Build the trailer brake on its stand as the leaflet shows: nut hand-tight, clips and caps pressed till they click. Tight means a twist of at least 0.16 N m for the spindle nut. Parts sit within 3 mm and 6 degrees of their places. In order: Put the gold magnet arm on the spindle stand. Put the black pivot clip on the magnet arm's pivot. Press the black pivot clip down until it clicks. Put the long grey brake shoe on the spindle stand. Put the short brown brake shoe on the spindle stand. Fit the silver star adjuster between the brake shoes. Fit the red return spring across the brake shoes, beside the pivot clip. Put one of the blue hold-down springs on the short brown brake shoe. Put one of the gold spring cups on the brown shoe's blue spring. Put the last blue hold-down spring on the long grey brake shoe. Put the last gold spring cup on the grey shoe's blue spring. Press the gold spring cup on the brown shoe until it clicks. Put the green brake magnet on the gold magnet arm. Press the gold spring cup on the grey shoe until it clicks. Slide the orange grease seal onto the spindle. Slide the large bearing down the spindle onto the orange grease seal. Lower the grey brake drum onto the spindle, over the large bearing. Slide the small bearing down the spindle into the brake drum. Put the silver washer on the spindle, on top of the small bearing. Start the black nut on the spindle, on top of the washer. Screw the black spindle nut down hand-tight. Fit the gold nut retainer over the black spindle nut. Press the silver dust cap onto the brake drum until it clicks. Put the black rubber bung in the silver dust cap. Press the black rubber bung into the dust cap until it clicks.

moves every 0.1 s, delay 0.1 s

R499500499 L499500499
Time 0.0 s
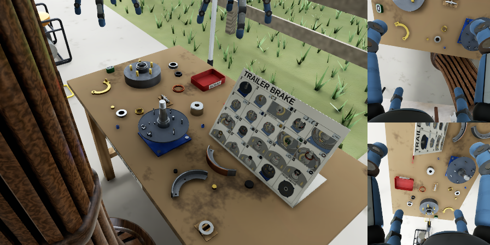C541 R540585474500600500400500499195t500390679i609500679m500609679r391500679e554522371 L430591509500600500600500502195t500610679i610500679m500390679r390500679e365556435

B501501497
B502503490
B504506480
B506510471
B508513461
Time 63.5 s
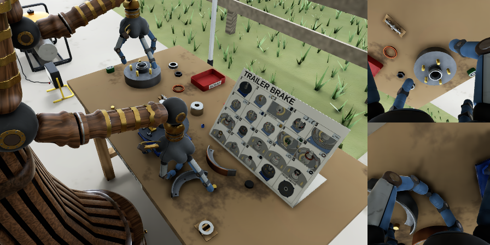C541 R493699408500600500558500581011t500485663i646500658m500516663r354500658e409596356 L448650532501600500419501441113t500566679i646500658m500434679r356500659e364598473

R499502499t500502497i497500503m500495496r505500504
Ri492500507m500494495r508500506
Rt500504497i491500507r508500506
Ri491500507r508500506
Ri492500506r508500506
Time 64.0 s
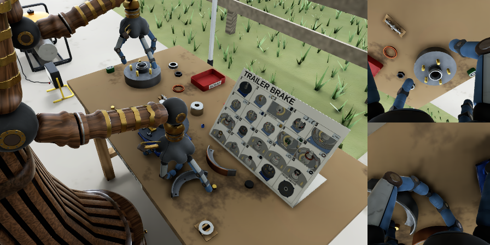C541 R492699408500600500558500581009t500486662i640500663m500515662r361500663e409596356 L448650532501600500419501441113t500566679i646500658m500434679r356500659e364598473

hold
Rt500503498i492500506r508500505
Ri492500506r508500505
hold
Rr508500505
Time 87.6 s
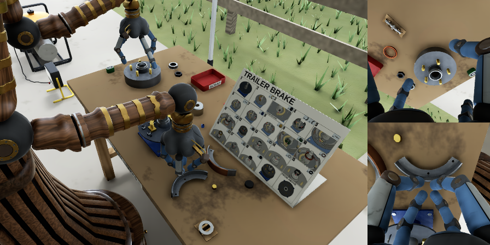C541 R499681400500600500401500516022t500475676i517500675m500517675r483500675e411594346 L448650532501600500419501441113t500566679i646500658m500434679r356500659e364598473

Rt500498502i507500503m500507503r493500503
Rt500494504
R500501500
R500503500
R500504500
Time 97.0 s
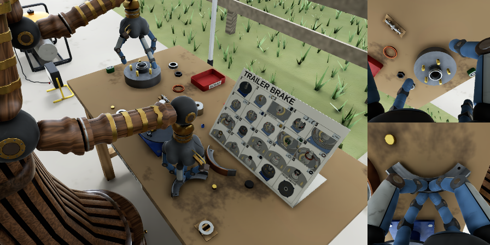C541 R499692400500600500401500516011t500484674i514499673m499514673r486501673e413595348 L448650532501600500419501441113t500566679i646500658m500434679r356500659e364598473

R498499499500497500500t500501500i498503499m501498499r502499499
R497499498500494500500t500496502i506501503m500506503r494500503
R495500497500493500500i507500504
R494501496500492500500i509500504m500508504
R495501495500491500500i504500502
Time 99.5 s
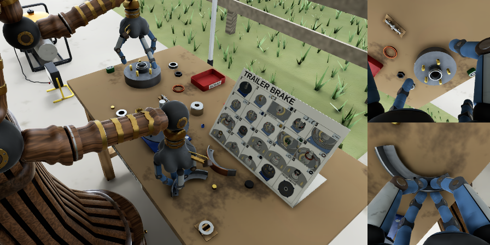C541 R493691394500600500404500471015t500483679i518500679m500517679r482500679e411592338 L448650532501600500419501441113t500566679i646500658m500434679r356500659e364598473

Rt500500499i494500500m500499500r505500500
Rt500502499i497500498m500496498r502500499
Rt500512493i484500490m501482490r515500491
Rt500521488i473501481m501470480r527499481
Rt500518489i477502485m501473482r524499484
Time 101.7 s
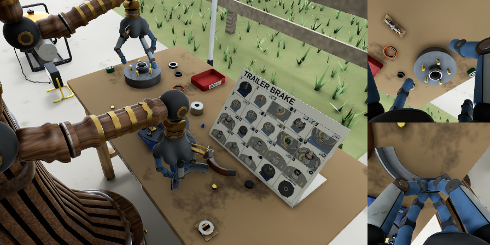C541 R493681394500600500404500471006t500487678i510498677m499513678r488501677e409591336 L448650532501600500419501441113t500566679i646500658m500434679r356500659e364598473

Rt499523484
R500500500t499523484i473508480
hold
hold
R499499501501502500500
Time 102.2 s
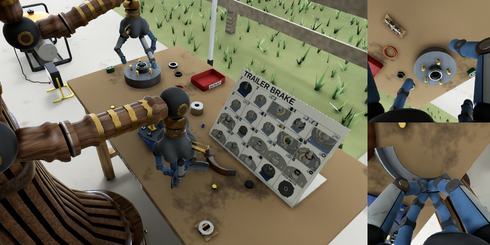C541 R493680394500600499404500471006t500487678i510498677m499513678r488501677e409591336 L448650532501600500419501441113t500566679i646500658m500434679r356500659e364598473

R500497502501505500500t499523485i473509480r531492477
R501495503500508499500
R502493505500511499500
R502491506500515500500t499523484i473510480r531491476
R503489507500517500500t499523484
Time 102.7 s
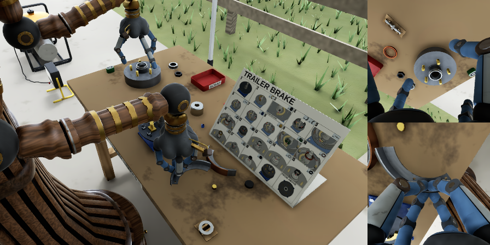C541 R494677396500600500401500486006t500487678i510498677m499513678r488501677e409592338 L448650532501600500419501441113t500566679i646500658m500434679r356500659e364598473

R504489507500518500500t499523484i473511480
R504489508500518500500t499523484r531490476
R503490507500518500500t499523484
R503490508500518499500t499523484i474511481m504466474r531490477
R503489508500518500500t499523484
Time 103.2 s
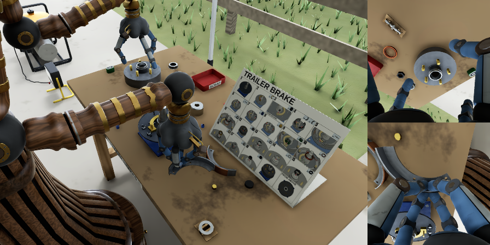C541 R497671400500600500402500521006t500487678i510498677m498513678r488501677e409593343 L448650532501600500419501441113t500566679i646500658m500434679r356500659e364598473

R503489507500517500500t498523484i474512481r531489477
R503490507500517500500t498523484
R503490508500518500500t498523484
R503490508500518500500t498523484r531489476
R502492507499518500500t498523484i474513481
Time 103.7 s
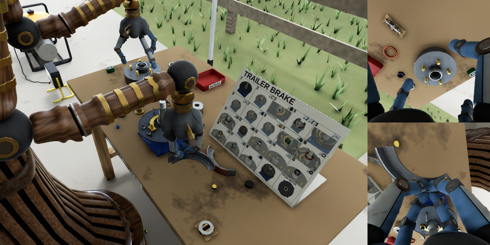C541 R499665404500600501415500552006t500487678i510498677m498513678r488501677e410595349 L448650532501600500419501441113t500566679i646500658m500434679r356500659e364598473

R503495506499518500500t498523484r531488476
R502496506500517500500t498523484
R501497506500517500500t498523484
R501498506500518499500t498523484i474514481
R502499507500518499500t498523484
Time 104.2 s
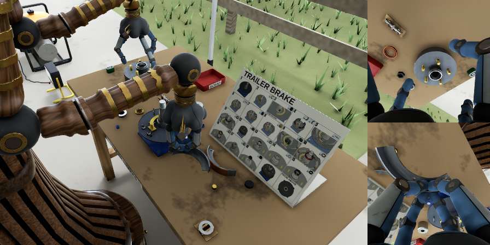C541 R500663408500600500438500578006t500487678i510499677m498513678r488501677e412596353 L448650532501600500419501441113t500566679i646500658m500434679r356500659e364598473

R502500506500518500500t498523484m505466474r531487476
R502499506500517500500t498523484
R501499507500517500500t498523484
R501499506500518500500t498523484i475515481
R501499506500518500500t498523484
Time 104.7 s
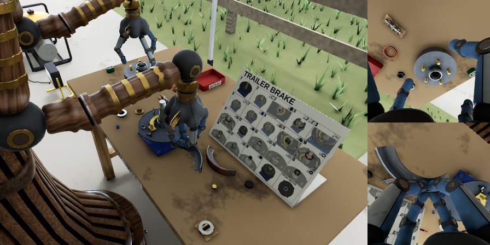C541 R502663412500600500468500595006t500487678i510499677m498513678r488501677e413597357 L448650532501600500419501441113t500566679i646500658m500434679r356500659e364598473

R501498506500518500500t498523484r531486476
R502498506500518500500t498523484
R501499506500517499500t498523484
R501499506499517499500t498523484i475516482
R501499506499518500500t498523484
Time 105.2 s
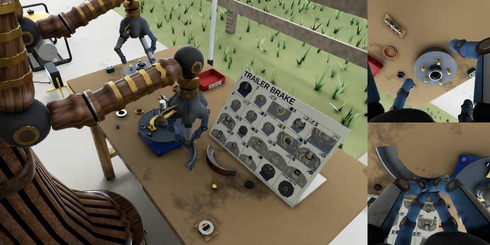C541 R503662415500600500502500600006t500487678i510499677m498513678r488501677e414597360 L448650532501600500419501441113t500566679i646500658m500434679r356500659e364598473

R502499506500518500500t498524484
R502499506500518500500t497524484r531485476
R502499507500518500500t497524484
R502499507500517500500t497524483m506465473
R502499506500517500500t497524483i475517481
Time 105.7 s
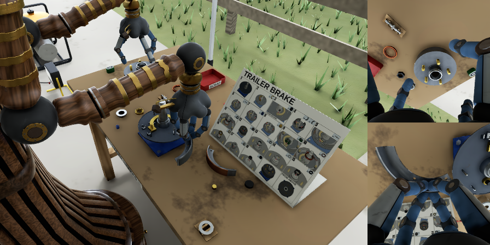C541 R504661419500600500536500593006t500487678i510499677m498513678r488501677e417598363 L448650532501600500419501441113t500566679i646500658m500434679r356500659e364598473

R501499507500518500500t497524483
R499499508500518500500t497524483
R498500511500518500500t497524483r531484475
R496500514500518501500t497524483
R494500517499517501500t497524483
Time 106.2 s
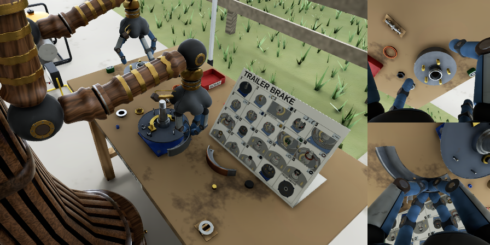C541 R505661424500600500566500576006t500488678i510499677m498513678r488501677e419598365 L448650532501600500419501441113t500566679i646500658m500434679r356500659e364598473

R493500519499517501500t497524483
R492501520499518501500t497524483
R491501521499518501500t497524483m507465473
R492501521500517501500t497524483i475517482r531483475
R493502520500516501500t497524483
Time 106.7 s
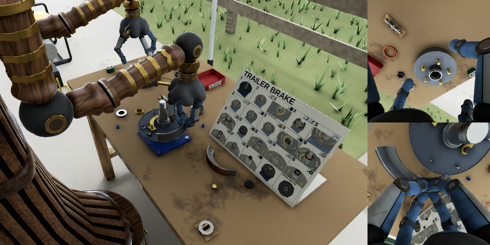C541 R501662436498600498587503549006t500488678i510499677m498513678r488501677e423598369 L448650532501600500419501441113t500566679i646500658m500434679r356500659e364598473

R493503516500514502500t497524483
R495504513500511501500t497524483
R496504509500507501500t497524483
R497503504500504501500t497524483
R498502501t497524483
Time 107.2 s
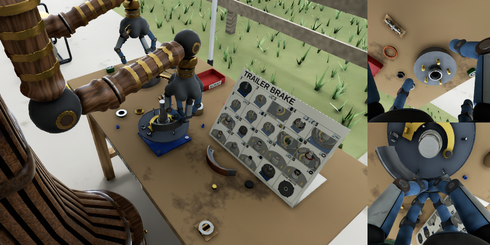C541 R498663443495600498595505530006t500487678i510499677m498513678r488501677e427599372 L448650532501600500419501441113t500566679i646500658m500434679r356500659e364598473

Rt497524483
Rt496524483
Rt496524483
Rt496524483
R500502499t496524483
R500505499t496524483
R500506499t496524483m508465472
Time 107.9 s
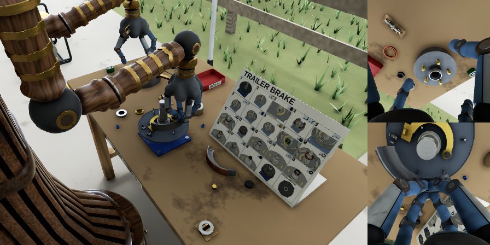C541 R498664443495600499596505529006t500487678i510499677m498513678r488501677e427599372 L448650532501600500419501441113t500566679i646500658m500434679r356500659e364598473

R500505499500499500500t496524483
R500505499t496524483
R499505499t496524483m508465473
R499503499t496524483
Rt496524483
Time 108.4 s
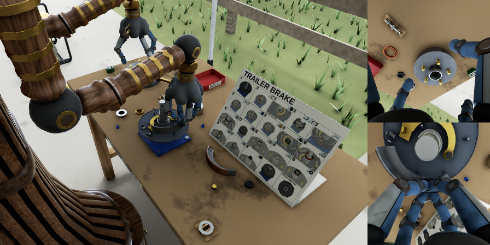C541 R499667443495600498595505530006t500487678i510499677m498513678r488501677e427599372 L448650532501600500419501441113t500566679i646500658m500434679r356500659e364598473

Rt496524483
Rt496524483
Rt496524483
Rt496524483
R499501499500499501500t496524483
R499502499t496524483
R499502500t496524483m509465472
R499501500t496524483
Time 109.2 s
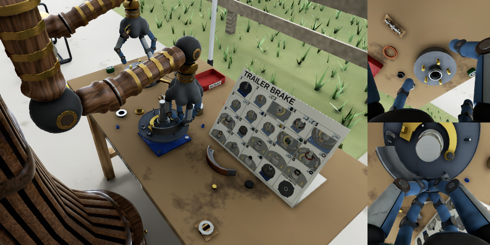C541 R498668443494600498595506530006t500487678i510499677m498513678r488501677e427599372 L448650532501600500419501441113t500566679i646500658m500434679r356500659e364598473

R499501500t496524483
R499502499t496524482
Rt495524482
R499501499t495524483
R499502499t495524483
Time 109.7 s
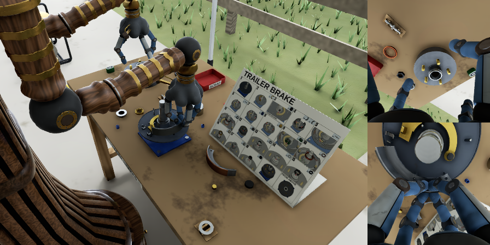C541 R498669443494600499595506531006t500487678i510499677m498513678r488501677e427599372 L448650532501600500419501441113t500566679i646500658m500434679r356500659e364598473

R500502499t495524483
R500502500t495524483
R499502500t495524483
R499502499t495524483i475517481
R499502499t495524483
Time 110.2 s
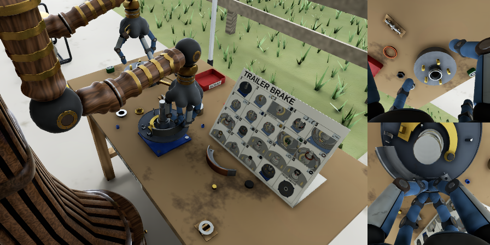C541 R498670443494600498595506531006t500487678i510499677m498513678r488501677e427599372 L448650532501600500419501441113t500566679i646500658m500434679r356500659e364598473

R499502499t495524483
R499502500t495524483
R499502500t495524483m510465472
R499502499t495524483
R499502499t495524483
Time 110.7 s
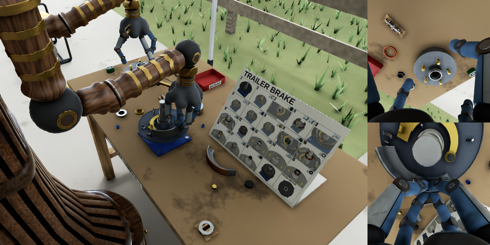C541 R498671443494600498595506531006t500487678i510499677m498513678r488501677e427599372 L448650532501600500419501441113t500566679i646500658m500434679r356500659e364598473

R500502499t495524483
R500502500t495524483
R499502499t495524483
R499502499t495524483
R499502499t495524483
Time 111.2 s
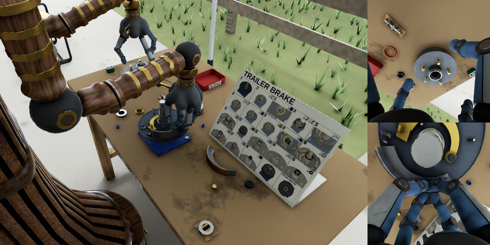C541 R498672443494600498595506531006t500487678i510499677m498513678r488501677e427599372 L448650532501600500419501441113t500566679i646500658m500434679r356500659e364598473

Rt495524483
R499501500t495524483
Rt495524483
Rt495524483
Rt494524483
Rt494524483
R499501499t494524483
R499502499t494524483
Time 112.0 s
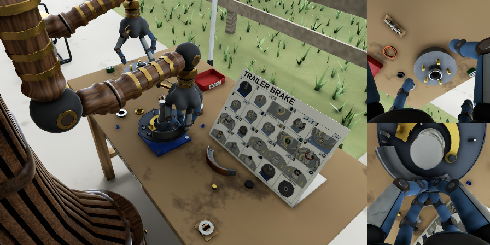C541 R498673443494600498595506531006t500487678i510499677m498513678r488501677e427599372 L448650532501600500419501441113t500566679i646500658m500434679r356500659e364598473

R499502499t494524483m511465472
R500502499t494524483
R500502500t494524483
R499502500t494524483
R499502500t494524483
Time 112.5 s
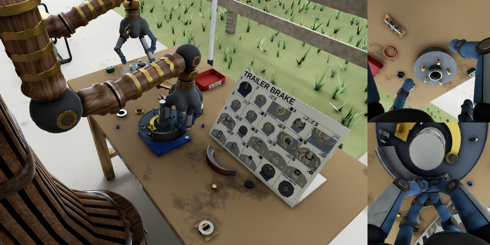C541 R498674443494600498595506530006t500487678i510499677m498513678r488501677e427599372 L448650532501600500419501441113t500566679i646500658m500434679r356500659e364598473

R499503499t494524483
R499500499t494524483
Rt494524483
Rt494525483
Rt494525483
Rt494525482
Rt494525482
Rt497516490i483507489m507477484r522492485
